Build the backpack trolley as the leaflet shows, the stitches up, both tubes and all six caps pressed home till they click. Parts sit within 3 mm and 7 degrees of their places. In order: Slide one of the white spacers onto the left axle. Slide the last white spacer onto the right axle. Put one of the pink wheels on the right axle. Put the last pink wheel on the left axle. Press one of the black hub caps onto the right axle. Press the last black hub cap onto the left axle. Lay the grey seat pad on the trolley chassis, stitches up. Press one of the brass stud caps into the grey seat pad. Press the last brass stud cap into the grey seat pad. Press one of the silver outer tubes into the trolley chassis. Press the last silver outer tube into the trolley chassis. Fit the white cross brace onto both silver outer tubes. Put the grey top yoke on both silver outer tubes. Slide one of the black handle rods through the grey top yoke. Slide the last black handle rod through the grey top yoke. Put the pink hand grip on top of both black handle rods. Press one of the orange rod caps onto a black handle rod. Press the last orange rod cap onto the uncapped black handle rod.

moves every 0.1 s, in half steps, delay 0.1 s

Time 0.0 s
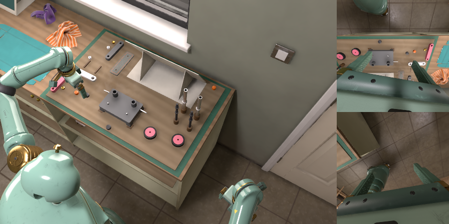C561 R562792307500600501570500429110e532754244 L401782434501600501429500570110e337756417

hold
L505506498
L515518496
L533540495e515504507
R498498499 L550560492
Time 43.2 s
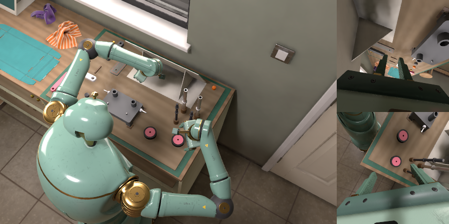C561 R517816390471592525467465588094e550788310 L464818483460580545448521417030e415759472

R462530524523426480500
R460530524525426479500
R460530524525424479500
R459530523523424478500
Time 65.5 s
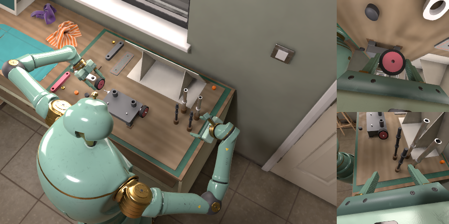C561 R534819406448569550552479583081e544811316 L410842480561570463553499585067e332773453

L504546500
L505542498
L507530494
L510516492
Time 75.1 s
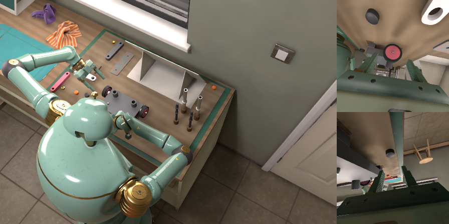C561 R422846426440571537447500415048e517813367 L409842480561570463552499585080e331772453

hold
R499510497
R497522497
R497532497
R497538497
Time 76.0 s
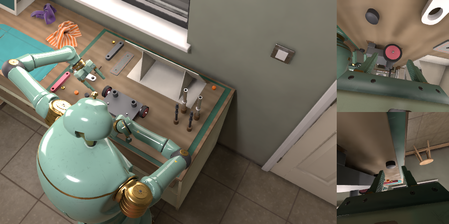C561 R422856426440571537447500415048e516819364 L409842480561570463552499585080e331772453

hold
R498502499
hold
R500500500500500500460
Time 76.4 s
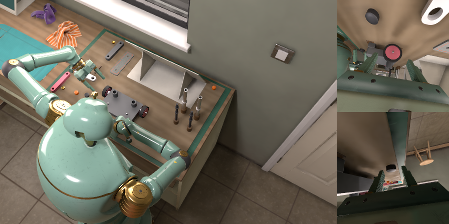C561 R421858426440571537447500415048e515819364 L409842480561570463552499585080e331772453

R501498498500500500460
R501498498500500500470
hold
R500496500
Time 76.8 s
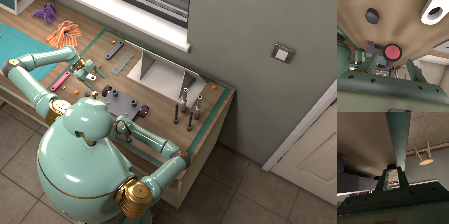C561 R422858426440571537447500415025e516819364 L409842480561570463552499585080e331772453

R500486500
R500472500
R500460500
R500458500
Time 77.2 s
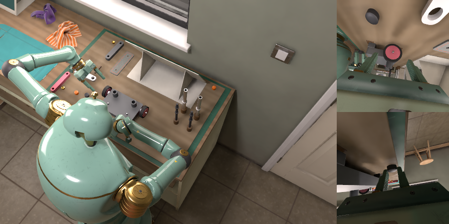C561 R422853426440571537447500415025e516817365 L409842480561570463552499585080e331772453

R498466499
R497480501
R498490499
hold
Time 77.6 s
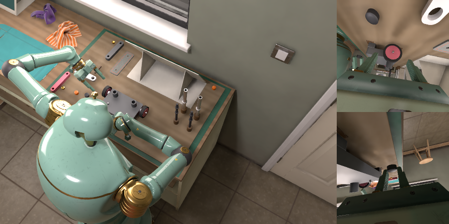C561 R421848426440571537447500415025e517814367 L409842480561570463552499585080e331772453

hold
R500500500
R509500495500506500500
R526498488500516500500
R540496479492530507500
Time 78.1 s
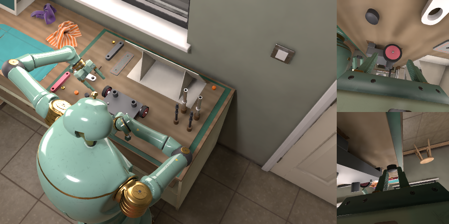C561 R424848425442571540443500418025e518815365 L408842480561570463552499585080e331772453

R548498472475544521500
R553500467460552530500
R553498465456554533500
R553498467455554535500
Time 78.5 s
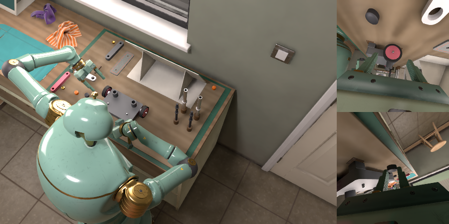C561 R435847419444571543421470446025e524822353 L409842480561570463552499585080e331772453

R553500467455556535500
R553500471455556535500
R556500479455556535500
R557500491455554535500
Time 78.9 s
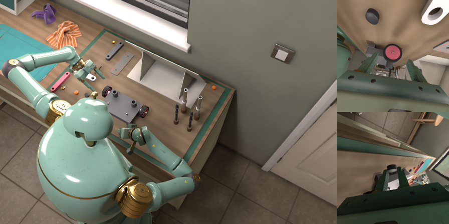C561 R446847413443570543421440494025e527829339 L409842480561570463552499585080e331772453

R558500503455554535500
R559498510455554535500
R560498512455556535500
R559496512456556533500
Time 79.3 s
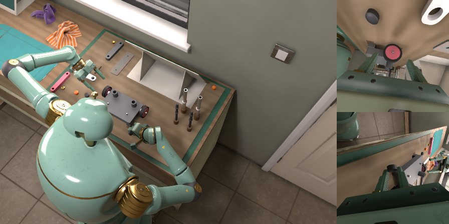C561 R459847414443570543446429544025e527832332 L409842480561570463552499585080e331772453

R558496513456554533500
R553496518456554533500
R547498526455556535500
R539498535455556535500
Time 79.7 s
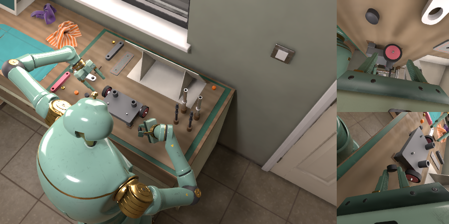C561 R469847417443570543481438576025e526833330 L409842480561570463552499585080e331772453

R529500546455556535500
R521500556456554533500
R516498560456554533500
R515498558468550527500
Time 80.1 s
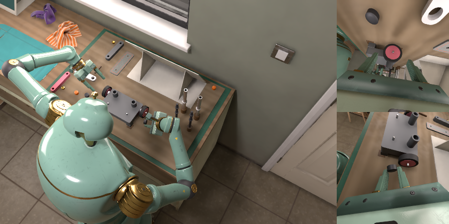C561 R475847429442570543533472590025e520835340 L409842480561570463552499585080e331772453

R513498552487540514500
R509498537498524504500
R504498520503510499500
hold
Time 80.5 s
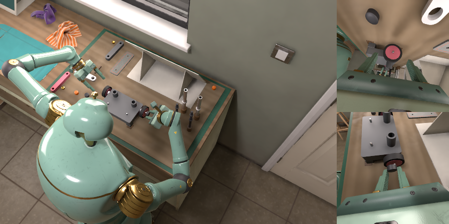C561 R477847437447569549552481583025e517835344 L409842480561570463552499585080e331772453

hold
R499498497500500500500
hold
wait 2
R501506503
